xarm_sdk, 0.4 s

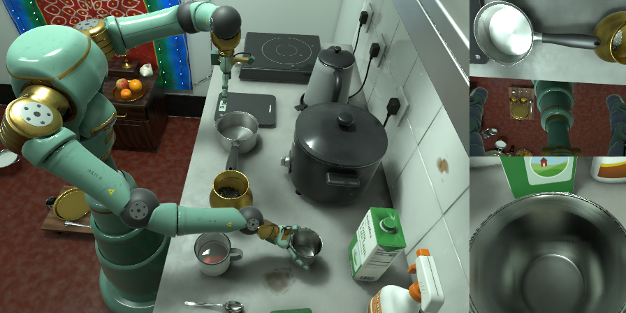R 634 -223 955, 86 -8 -50, -9 -100 0, 83, tips 0 -50 96, 0 50 97. L 404 72 1207, 0 0 -100, 0 -100 0, 83, tips 0 50 96, 0 -49 97. Camera 493 -607 1720, -7 66 -75, 99 10 0
right.set_servo_cartesian([633.9, -223.4, 955.0, -179.6, -59.9, -5.7])
right.set_gripper_position(850)
right.move_thumb(0.0, -50.2, 96.1)
right.move_index(0.0, 49.7, 96.9)
left.set_servo_cartesian([403.5, 71.8, 1207.5, -179.9, 0.1, 0.1])
left.set_gripper_position(850)
left.move_thumb(0.0, 49.7, 96.4)
left.move_index(0.0, -49.3, 96.7)

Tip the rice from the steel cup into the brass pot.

right.set_servo_cartesian([617.7, -222.5, 961.9, -179.5, -59.9, -5.7])
right.move_thumb(0.0, -49.9, 96.2)
right.move_index(0.0, 49.8, 96.7)
left.set_servo_cartesian([403.7, 71.9, 1207.4, -180.0, 0.1, 0.1])
